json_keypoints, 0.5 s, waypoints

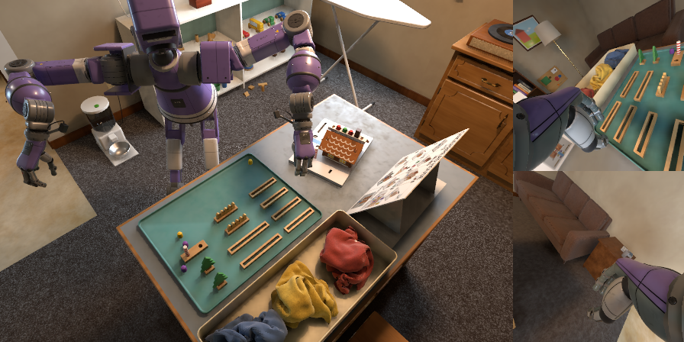R 457 -367 1003, 0 0 -100, 90 -43 0, 34, tips 15 22 125, 24 71 126, 6 71 125, -10 40 66. L 407 467 976, 7 -3 -100, -99 -13 -7, 26, tips 15 -26 124, 24 -68 125, 7 -67 125, -10 -41 66. Base. Camera 1143 317 1816, -65 1 -76, 1 100 -1
{"right": {"points": [457.1, -367.4, 1122.7, 433.1, -355.6, 1002.7, 481.5, -378.5, 1002.7], "thumb": [15.2, 22.2, 124.9], "index": [23.7, 70.6, 125.9], "middle": [6.1, 70.9, 125.5], "ring": [-9.8, 40.3, 66.2]}, "left": {"points": [398.2, 470.3, 1095.2, 384.1, 463.9, 974.0, 430.1, 469.9, 977.2], "thumb": [14.9, -26.1, 124.1], "index": [23.8, -67.6, 125.2], "middle": [6.8, -67.4, 124.8], "ring": [-9.8, -40.6, 65.6]}, "base": [0.0, 0.0, 0.000]}

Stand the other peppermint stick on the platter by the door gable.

{"right": {"points": [457.8, -367.4, 1121.4, 433.5, -355.5, 1001.5, 482.1, -378.5, 1001.4], "thumb": [15.3, 22.2, 124.9], "index": [23.7, 70.7, 125.9], "middle": [6.0, 70.8, 125.5], "ring": [-9.8, 40.3, 65.5]}, "left": {"points": [517.2, 307.2, 1085.7, 500.8, 299.8, 964.7, 546.3, 311.2, 967.0], "thumb": [15.1, -26.5, 124.1], "index": [23.7, -66.8, 125.2], "middle": [6.8, -67.5, 124.8], "ring": [-9.9, -40.6, 65.7]}, "base": [0.0, 0.1, 0.000]}
